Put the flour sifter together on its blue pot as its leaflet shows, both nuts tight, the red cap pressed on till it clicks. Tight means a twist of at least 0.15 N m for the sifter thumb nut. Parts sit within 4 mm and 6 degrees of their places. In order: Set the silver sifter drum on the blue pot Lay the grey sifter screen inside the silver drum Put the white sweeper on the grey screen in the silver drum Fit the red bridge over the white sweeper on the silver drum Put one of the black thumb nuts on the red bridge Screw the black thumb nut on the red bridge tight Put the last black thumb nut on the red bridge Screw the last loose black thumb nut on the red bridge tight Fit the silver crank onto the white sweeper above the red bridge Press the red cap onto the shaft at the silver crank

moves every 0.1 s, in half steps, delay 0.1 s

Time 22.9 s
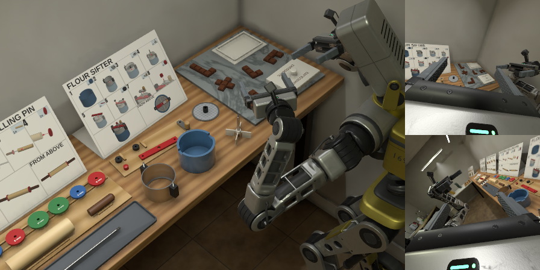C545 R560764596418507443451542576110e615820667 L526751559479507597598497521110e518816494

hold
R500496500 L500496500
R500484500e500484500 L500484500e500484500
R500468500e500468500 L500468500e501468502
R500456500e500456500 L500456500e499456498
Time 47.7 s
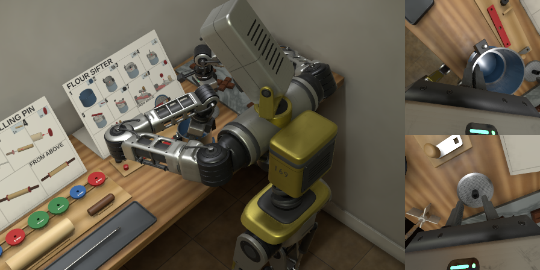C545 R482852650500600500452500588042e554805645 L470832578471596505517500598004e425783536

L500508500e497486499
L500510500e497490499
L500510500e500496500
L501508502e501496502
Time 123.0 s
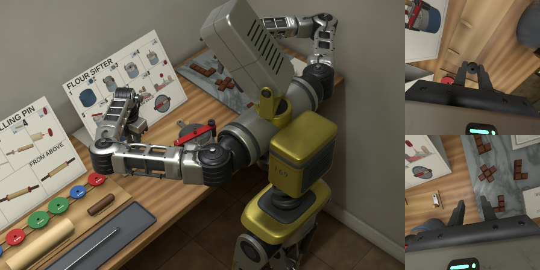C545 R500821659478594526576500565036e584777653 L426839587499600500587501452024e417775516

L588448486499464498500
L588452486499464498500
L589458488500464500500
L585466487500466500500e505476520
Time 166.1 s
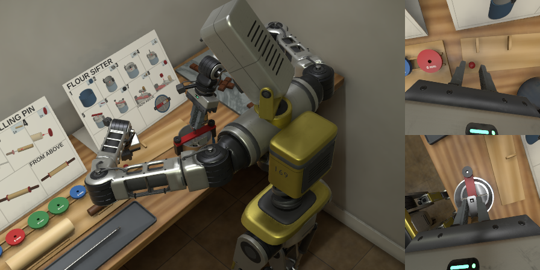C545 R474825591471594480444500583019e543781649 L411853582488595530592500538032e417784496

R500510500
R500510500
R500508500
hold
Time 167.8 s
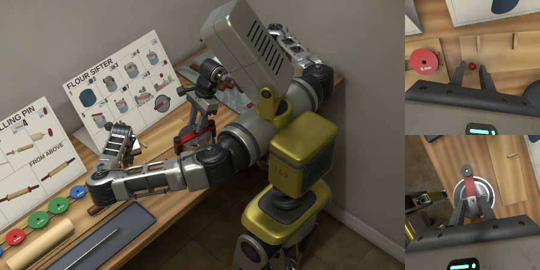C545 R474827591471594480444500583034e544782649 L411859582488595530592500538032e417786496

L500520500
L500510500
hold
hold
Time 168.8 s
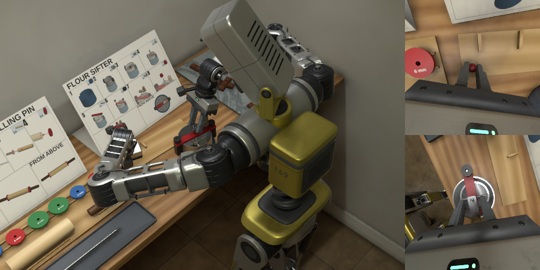C545 R474827591471594480444500583034e544782649 L412863582488595530592500538017e418788497

R505460506500508500500 L512470501
R518440520500514500540 L530450504
R536434541500522500540 L554436506
R554440559500528500525e573460519 L570432509e495472509
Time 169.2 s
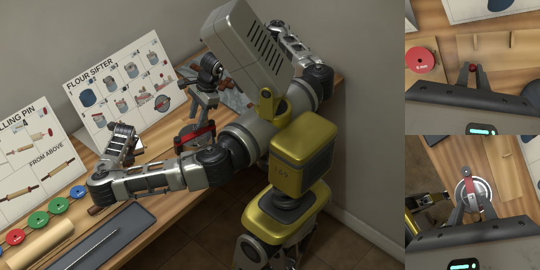C545 R475820593470594482449500586055e546778650 L415857583488595530593500538017e417786496

R562450568500530500500 L578432512
R566460571500528500500 L581434513
R567470575501528497500 L584436514
R562482568501526497500 L585438513
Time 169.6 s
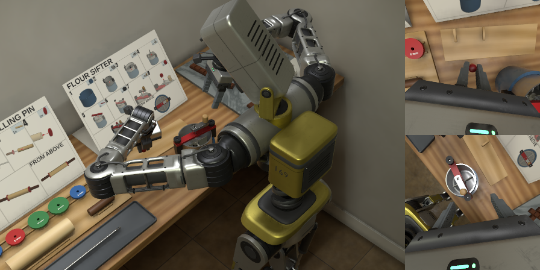C545 R489808608466593489469500595080e565772654 L432841585487595530592500538017e416781500

R551492553500520500500 L587438513
R535502537500514500500 L587442513
R518508520499508498500 L588446514502500499500e509468566
R506508508 L585452513
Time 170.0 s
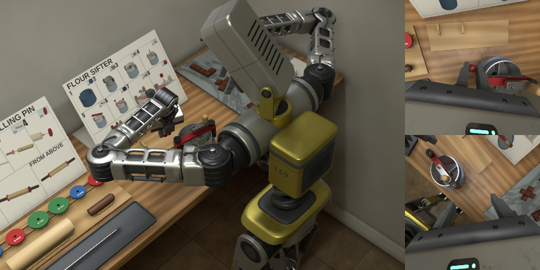C545 R500806620465594495485500599080e582772653 L451828588487595530592500538017e417776512

L582460511
L570474509
R500500500 L550492508
L530508504
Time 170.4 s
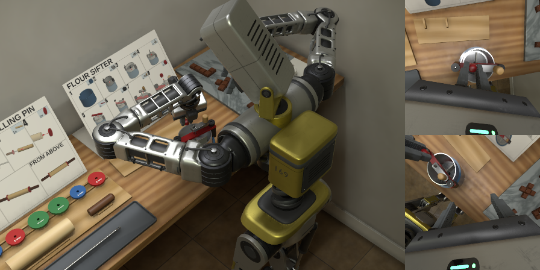C545 R501807621466594495486500599080e583772653 L470819591487594531592500538017e421770529

L512514503
L503512501
hold
hold
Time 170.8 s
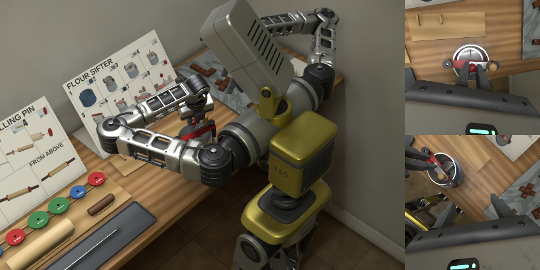C545 R501807621466594495486500599080e583772653 L473821591488594531592500538017e422772531

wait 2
L499502503
L499506503
L501510502
L502512499
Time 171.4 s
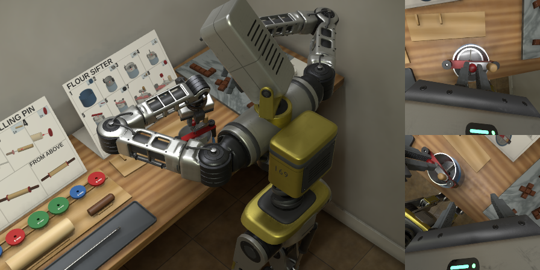C545 R501807621466594495486500599080e583772653 L473822591488594531592500538017e422772531

L500512500
L500512500
L500510500
L500510500
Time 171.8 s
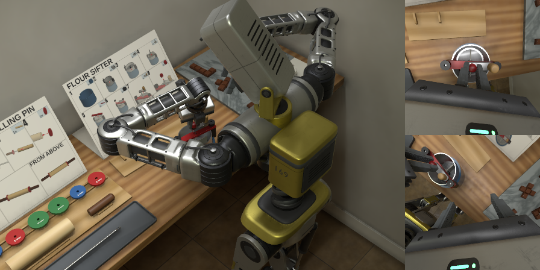C545 R501807621466594495486500599080e583772653 L473824591488594530592500538017e422774531

L500512500
L500514500
hold
hold
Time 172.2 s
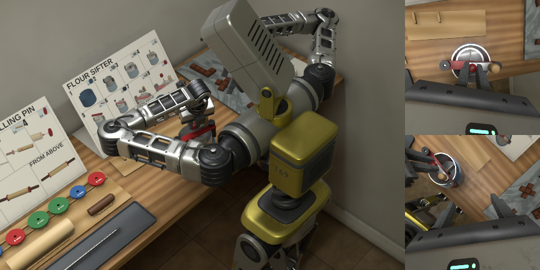C545 R501807621466594495486500599080e583772653 L473825591487594531592500538017e422774531

L498500501500500500500
hold
hold
hold
L498502501500500500515
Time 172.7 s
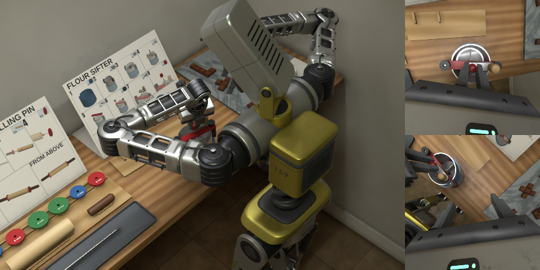C545 R501807621466594495486500599080e583772653 L473825591488594531592500538017e422774531

L498502501500500500512
L501500502
L502488499
L501472497
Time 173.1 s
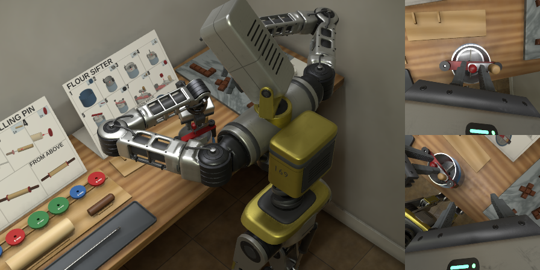C545 R501807621466594495486500599080e583772653 L473825591488594531592500538029e422774531

L492462493
L479458483497500499540
L462458465498500501540
L445458448500500500536
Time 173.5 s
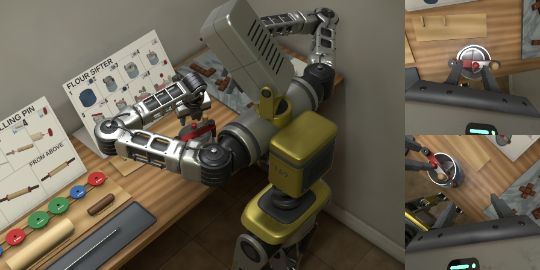C545 R501807621466594495486500599080e583772653 L470816589488594530592500538059e421770528

L435460440
L431466437500500500500
L430474435501500502500
L431480437
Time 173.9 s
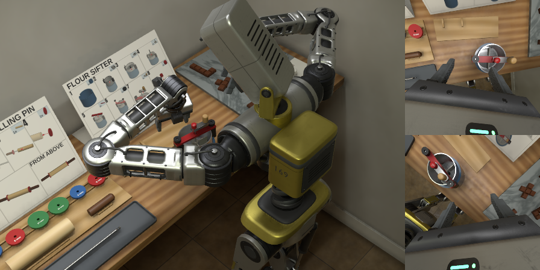C545 R501807621466594495486500599080e583772653 L455808575488594531592499538080e416768507

L440486446e509500405
L455494459e511500429
L470502474
L485508487
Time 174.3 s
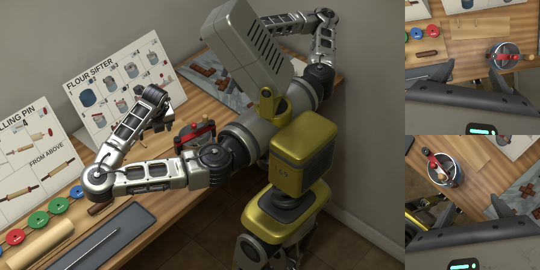C545 R501807621466594495486500599080e583772653 L443806564487594531593500538080e418769483

L494506496
hold
hold
hold
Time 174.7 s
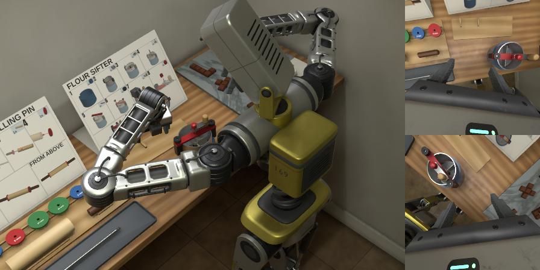C545 R501807621466594495486500599080e583772653 L442806563487594531592500538080e419769482

hold
hold
hold
hold
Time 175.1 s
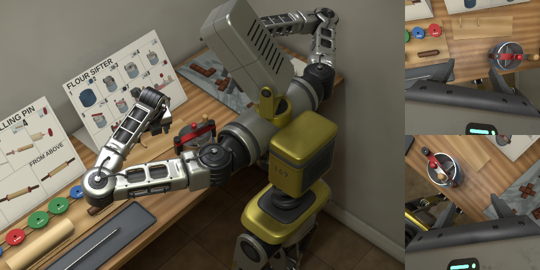C545 R501807621466594495486500599080e583772653 L442806563487594531592500538080e419769482

hold
hold
hold
hold
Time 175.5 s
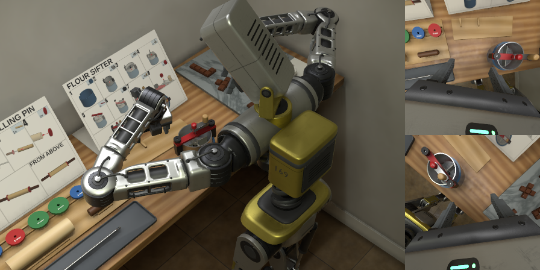C545 R501807621466594495486500599080e583772653 L442806563487594531592500538080e419769482

done
